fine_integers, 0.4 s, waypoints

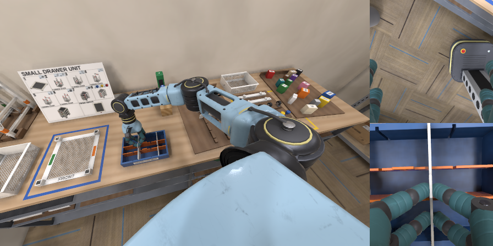R 497 -71 837, -25 15 -96, 50 87 0, 0, tips 19 -7 129, 19 6 130, -19 7 130, -19 -6 130. L 378 426 1142, 0 0 -100, 0 -100 0, 112, tips 19 66 131, 19 -66 131, -19 -66 131, -19 66 131. Base. Head -41 53. Camera 109 -48 1402, 45 -40 -80, -66 -75 0
49706,-7067,83658,-7361,-27579,-1113,0,1916,-684,12930,1857,631,12965,-1857,695,12976,-1857,-596,13018,37781,42645,114196,31399,-10,-36,11170,1857,6606,13106,1857,-6612,13102,-1857,-6613,13102,-1857,6607,13104,0,0,0,-7242,9210

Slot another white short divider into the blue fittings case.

49677,-7069,83035,-7384,-27581,-1122,0,1927,630,12253,1857,-1592,11582,-1857,-1809,11330,-1857,1898,11482,37754,42690,114196,31407,-11,-9,11170,1857,6606,13106,1857,-6612,13102,-1857,-6613,13102,-1857,6607,13104,-5,-4,1,-7214,9202
